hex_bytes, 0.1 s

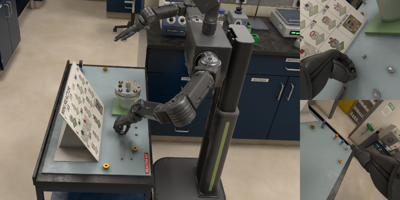R -41 938 1904, 0 100 1, -100 0 -5, 23, tips 46 87 62, 23 120 82, 4 125 90, -15 122 82, -33 103 72. L -42 1119 1318, 0 100 0, 95 0 -30, 14, tips 13 -26 104, 20 -53 105, 5 -51 105, -8 -34 49, -18 -34 44. Base. Camera 1146, 5 57 82, 100 -8 0

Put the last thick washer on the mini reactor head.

800800800800800800B4A8008008008008008008008008008008008008008008008467F276C7FE801862FFF800800800800800800800800800800800800800800800800800800
